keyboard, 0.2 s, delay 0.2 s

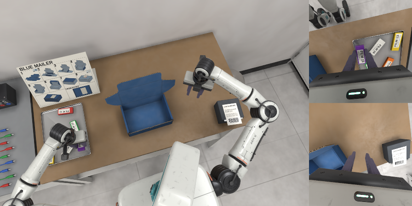R 204 1019 451, 0 100 0, 96 0 -29, 40. L -361 1112 212, 0 100 1, -97 0 -23, 33. Base. Camera 1181, 1 93 37, 100 -1 0

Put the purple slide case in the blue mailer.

L> d31 r16 w15 x8
